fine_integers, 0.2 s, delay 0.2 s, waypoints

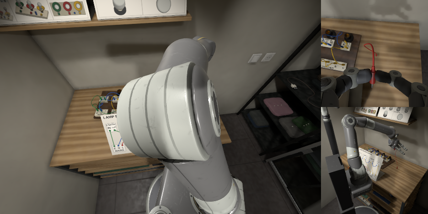R 582 207 367, 43 19 -88, 40 -92 0, 4, tips 0 -17 158, 30 121 160, 0 11 158, -30 126 156. Base. Head 16 55. Camera 10 176 875, 55 16 -82, 27 -96 0
58242,20654,36684,-28915,-6051,-7163,424,0,-1698,15783,3034,12128,16007,0,1056,15849,-3034,12555,15611,0,0,0,2757,9613

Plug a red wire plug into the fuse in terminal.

58296,20653,36835,-28891,-6142,-7231,0,0,-828,15266,3034,12484,15662,0,-164,15171,-3034,12581,15587,13,1,-8,2740,9613
